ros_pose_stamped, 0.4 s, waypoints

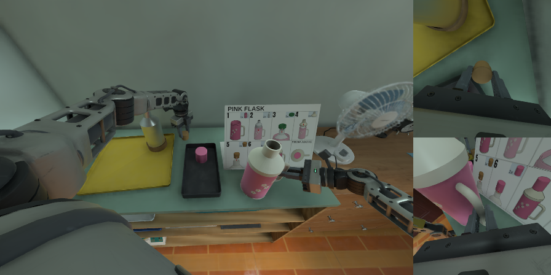R 520 -76 100, 7 88 -47, 100 -8 0, 14. L 553 411 76, -1 0 -100, 99 -15 0, 42. Base. Head 28 43. Camera 113 39 567, 65 34 -68, 47 -88 0
right_pose: {position: {x: 0.5204, y: -0.0762, z: 0.1003}, orientation: {x: -0.631, y: -0.582, z: -0.376, w: 0.348}}
right_gripper: {position: 0.0136}
left_pose: {position: {x: 0.5528, y: 0.4110, z: 0.0760}, orientation: {x: 0.757, y: 0.653, z: -0.004, w: 0.000}}
left_gripper: {position: 0.0421}
base: {forward: 0.0000, left: 0.0000, turn_left: 0.000}
head: {pan: 0.490, tilt: 0.749}

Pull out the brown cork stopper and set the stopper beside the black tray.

right_pose: {position: {x: 0.5200, y: -0.0769, z: 0.0978}, orientation: {x: -0.632, y: -0.582, z: -0.375, w: 0.347}}
right_gripper: {position: 0.0000}
left_pose: {position: {x: 0.5535, y: 0.4079, z: 0.0376}, orientation: {x: 0.761, y: 0.648, z: -0.002, w: 0.001}}
left_gripper: {position: 0.0322}
base: {forward: -0.0001, left: 0.0000, turn_left: 0.000}
head: {pan: 0.488, tilt: 0.749}
